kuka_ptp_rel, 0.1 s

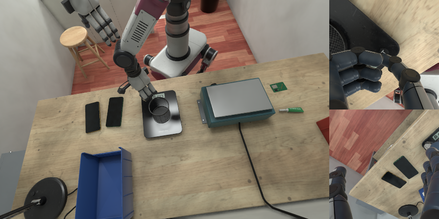R joints 144 -4 41 82 -25 -65 -44, 531 7 277, 0 0 -100, 0 100 0, 126, tips 0 -75 145, 23 74 147, 0 74 147, -23 74 147. L joints 123 13 26 92 122 44 -51, 569 208 49, 3 14 -99, -18 -97 -14, 0, tips 0 0 145, 23 -11 108, 0 -11 108, -23 -11 108. Torso joints 214. Camera 754 537 649, -26 -32 -91, -61 79 -10

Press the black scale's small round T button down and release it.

R: PTP_REL {A1 0.00, A2 0.06, A3 -0.02, A4 0.04, A5 -0.01, A6 0.02, A7 -0.03}
L: PTP_REL {A1 -0.02, A2 -0.05, A3 0.00, A4 0.01, A5 -0.03, A6 -0.01, A7 0.08}
